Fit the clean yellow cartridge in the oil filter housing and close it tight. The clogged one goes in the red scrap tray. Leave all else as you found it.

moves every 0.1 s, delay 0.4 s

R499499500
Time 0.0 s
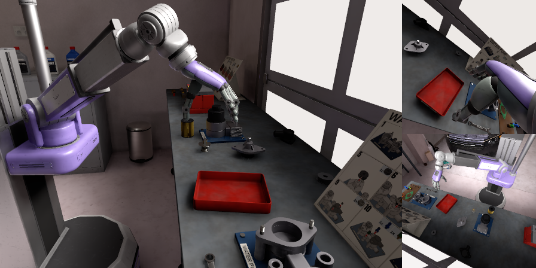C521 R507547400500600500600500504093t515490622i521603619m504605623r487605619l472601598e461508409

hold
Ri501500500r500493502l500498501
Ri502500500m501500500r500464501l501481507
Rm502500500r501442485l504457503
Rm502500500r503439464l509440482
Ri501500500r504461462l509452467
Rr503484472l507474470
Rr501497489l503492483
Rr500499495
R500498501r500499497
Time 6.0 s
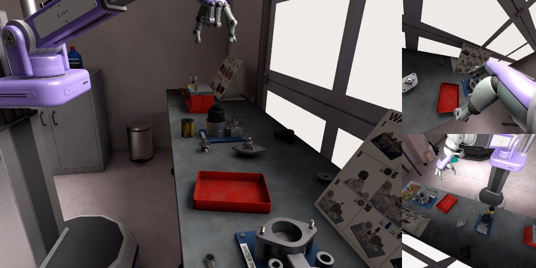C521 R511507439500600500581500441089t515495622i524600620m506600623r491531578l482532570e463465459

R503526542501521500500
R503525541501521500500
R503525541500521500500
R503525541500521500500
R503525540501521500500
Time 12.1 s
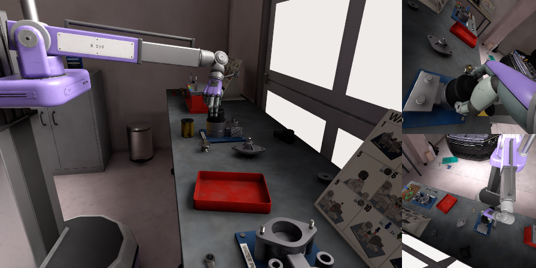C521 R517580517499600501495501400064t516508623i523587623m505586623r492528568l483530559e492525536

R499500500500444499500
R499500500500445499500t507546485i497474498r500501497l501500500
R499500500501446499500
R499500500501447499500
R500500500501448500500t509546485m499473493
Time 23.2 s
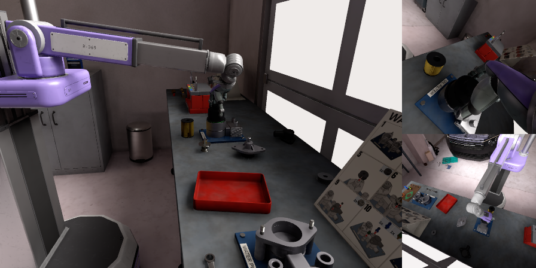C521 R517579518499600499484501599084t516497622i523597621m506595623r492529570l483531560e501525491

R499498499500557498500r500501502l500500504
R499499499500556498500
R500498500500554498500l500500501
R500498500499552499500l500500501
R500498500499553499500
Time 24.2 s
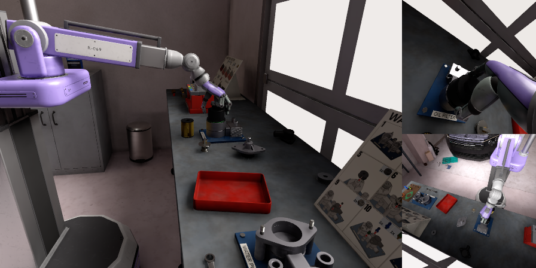C521 R517579518499600501596502473083t515498622i524596621m506597623r491532578l482532571e466524515

R499499499499557500500
R499499499499557501500
R500498499499556501500
R500498499499556501500
R499498499500549501500
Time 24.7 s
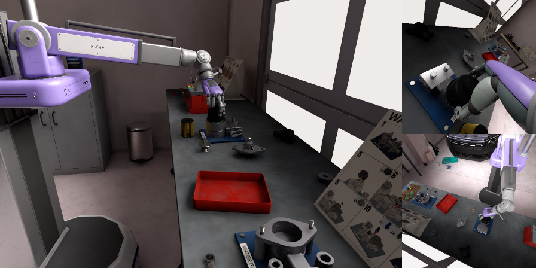C521 R517579517501600501526501403083t515498622i524596621m506597623r491532578l481532571e482525534

R499499499500537501500
R499499499500522501500
R499498499500510501500
R499498499
hold
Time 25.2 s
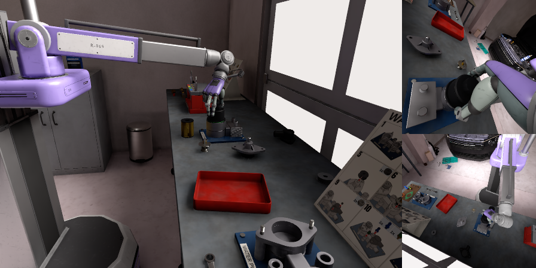C521 R517579517501600500441501419083t515498622i524596621m506597623r491532578l481532571e506525535

Rt500501500i500499500m501499500
Rt500504500i500496501m501495500
Rt500508500i500493501m500492500
Rt500510500i500491501m500490500
Rt500509500i500492501m500495500
Rt500498500i500497500m500495500
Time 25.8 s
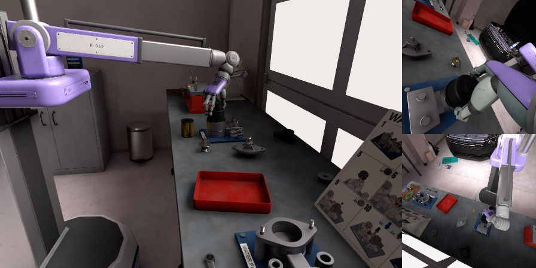C521 R517579517500600500434500425082t515499622i524595622m506596623r491532578l481532571e508525534

Rt500512500i499490501m500494500r500499498l501500499
Rt502532495i498480500m499484498r500499496l501500497
Rt504550486i498472498m499475494l502499496
R500499499500491500500i498472498r500499496l502499496
R499499499500480500500i498471497m500475494r500499496l502500496
R499499499500466500500t503544488i498474498m500477495r500499496l501500496
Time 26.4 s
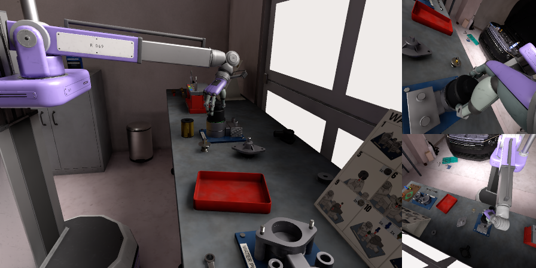C521 R517579517500600500434500425066t515506622i524587623m506586623r492531577l482532569e508525534

R500499499500453500500t502539491i498477499m500480496r500499496l501499496
R500500500499446500500t502533493i498481499m500483497r500499496l501499496
R500500500499443500500t502526496i498484500m501486498r500499496l501500496
R500500500499443500500t501521497i498486500m501489499r500499496
R499500500500443499500t501518498i498488500m501490499r500499496l500500498
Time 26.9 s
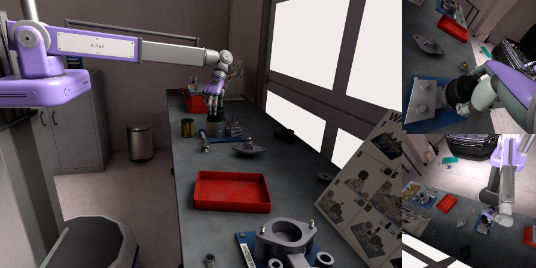C521 R517578517500600501475501403064t515507623i525586623m505586623r492530572l483531562e497525536

R499500500500444499500t501516498m500491499r500500496l500500498
R499500500500443499500i499488500
R499500501500445499500t501521497i499486500m500489498r500500497
R499500501501446499500t502523497i499484500m501487498r500500497
R499500500501447499500t502524497m501486498
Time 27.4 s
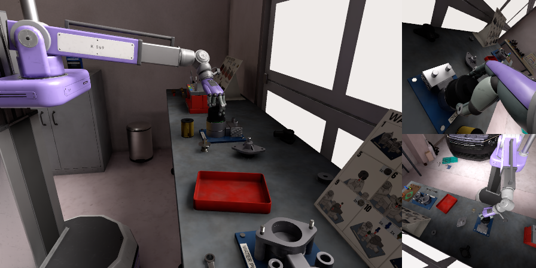C521 R517578517499600500570501429066t515506623i524587623m506587623r492528566l483530557e472524527

R499500500501448500500t503524497i498483500m501485498
R499500500501447500500
R498500500502446500500t504525497
R498500500502444501500i499484500
R499500500501443501500
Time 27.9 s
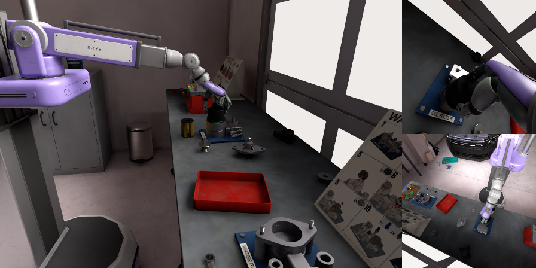C521 R518578517499600499598501518065t514507622i524587623m506587623r492528564l483531556e467524506

R498500500501443501500
R498500500501444501500t503525497m500487499
R498500500501443502500
R498500500501443502500
R498500499500444502500t503524497i499487500m501489498
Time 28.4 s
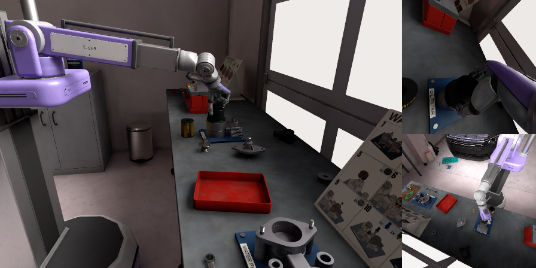C521 R517578518501600499537501593065t514506622i524586623m506586623r492528564l483531556e485524491

R498500499500443502500t502523497
R499500499500448502500m501490498
R499500499500459501500t502522497i499488500
R499500499499473501500t501522497
hold
